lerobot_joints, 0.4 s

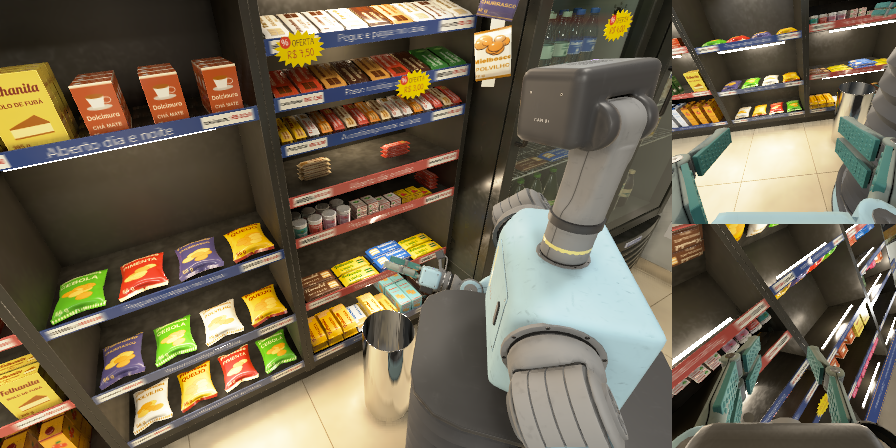R joints -42 26 117 -117 -31 -5, 327 -338 866, 99 -14 9, 6 82 57, 59. L joints -33 42 80 -33 51 -136, 268 300 721, 68 -68 -29, -73 -67 -13, 120. Torso joints 286. Camera 190 484 1560, 29 -78 -55, -95 -31 -6
{"right_j1.pos": -42.5, "right_j2.pos": 26.5, "right_j3.pos": 116.8, "right_j4.pos": -117.4, "right_j5.pos": -30.5, "right_j6.pos": -5.0, "right_grip.pos": 50, "left_j1.pos": -32.7, "left_j2.pos": 42.2, "left_j3.pos": 80.0, "left_j4.pos": -32.6, "left_j5.pos": 51.5, "left_j6.pos": -135.5, "left_grip.pos": 100, "t1.pos": 286.0}

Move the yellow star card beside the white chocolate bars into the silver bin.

{"right_j1.pos": -26.5, "right_j2.pos": 24.0, "right_j3.pos": 116.2, "right_j4.pos": -113.2, "right_j5.pos": -32.2, "right_j6.pos": -3.7, "right_grip.pos": 47, "left_j1.pos": -32.6, "left_j2.pos": 42.2, "left_j3.pos": 79.9, "left_j4.pos": -32.6, "left_j5.pos": 51.5, "left_j6.pos": -135.5, "left_grip.pos": 100, "t1.pos": 286.0}
